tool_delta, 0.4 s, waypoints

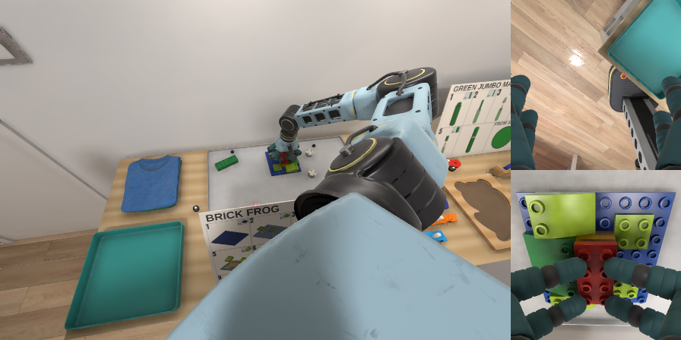R 117 645 516, -1 100 7, -98 0 -19, 12, tips 19 -14 108, 19 14 108, -19 15 108, -19 -16 109. L -528 307 -56, 0 100 0, 67 0 74, 112, tips 19 66 131, 19 -66 131, -19 -66 131, -19 66 131. Base. Head -48 55. Camera 677, 0 82 57, 100 0 0

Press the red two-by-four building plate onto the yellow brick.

R501500507500500500504t500498501i500502501m500500500r500500500 L500500500 B500500500
